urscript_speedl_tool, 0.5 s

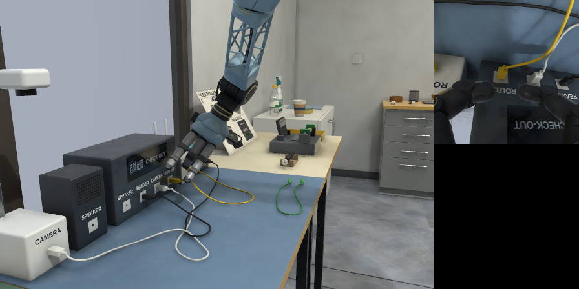R -92 292 1069, -55 84 5, -16 -5 -99, 29, tips 0 -27 157, 30 124 157, 0 25 160, -30 125 157. Camera 382, 0 21 98, 100 1 0

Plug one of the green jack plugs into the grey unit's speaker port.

speedl(in_tool([0.066, -0.035, -0.058, 0.19, 0.01, 0.35]), a=5)
rq_move(226)
set_thumb([0.000, 0.012, -0.003])
set_index([0.000, -0.010, 0.009])
set_middle([0.000, -0.020, -0.006])
set_ring([0.000, -0.004, 0.004])
